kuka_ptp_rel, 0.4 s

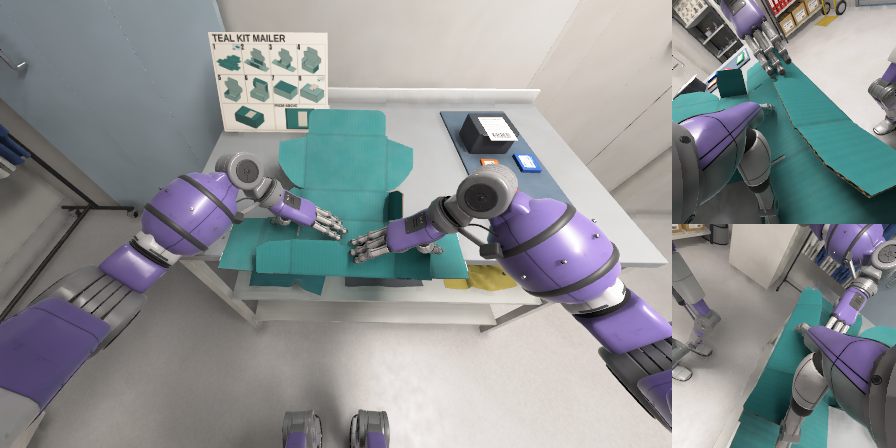R joints 45 41 -31 115 68 -86 -42, 386 -143 859, 0 -14 -99, 7 99 -14, 96, tips -5 -27 112, 26 143 96, 5 154 101, -13 152 88. L joints 60 29 -42 86 72 -79 -58, 476 87 816, 1 6 -100, 2 100 6, 96, tips -18 24 108, 25 -141 101, 6 -155 100, -17 -142 101. Torso joints 451. Base. Head 0 54. Camera 148 0 1326, 58 0 -81, 0 -100 0

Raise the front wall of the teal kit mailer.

R: PTP_REL {A1 -0.10, A2 -0.17, A3 -0.10, A4 -0.89, A5 -0.11, A6 0.61, A7 -0.96}
R: SET_middle({middle_x -2.3, middle_y 4.9, middle_z -7.2})
R: SET_ring({ring_x -2.4, ring_y -3.0, ring_z 3.2})
L: PTP_REL {A1 -0.04, A2 0.04, A3 0.01, A4 0.07, A5 0.01, A6 0.02, A7 0.01}
L: SET_index({index_x 3.1, index_y -3.7, index_z -5.2})
L: SET_middle({middle_x -2.4, middle_y 0.4, middle_z -0.7})
L: SET_ring({ring_x 1.9, ring_y 5.0, ring_z 4.5})
